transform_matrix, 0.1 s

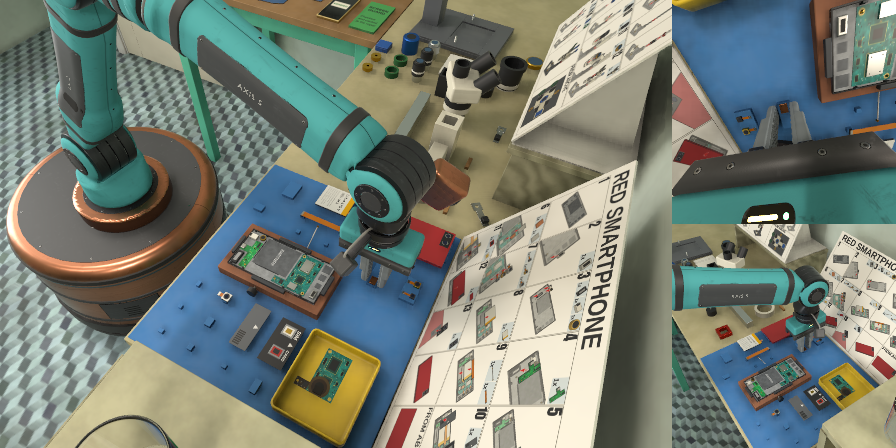R 879 -75 23, 0 0 -100, -100 -6 0, 17. Camera 1005 -427 639, -30 53 -80, 86 52 2
matrix: 0.059 -0.998 0.000 0.879 -0.998 -0.059 -0.002 -0.075 0.002 0.000 -1.000 0.023; gripper: 0.017

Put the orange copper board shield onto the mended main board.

matrix: 0.059 -0.998 0.000 0.879 -0.998 -0.059 -0.002 -0.074 0.002 0.000 -1.000 0.021
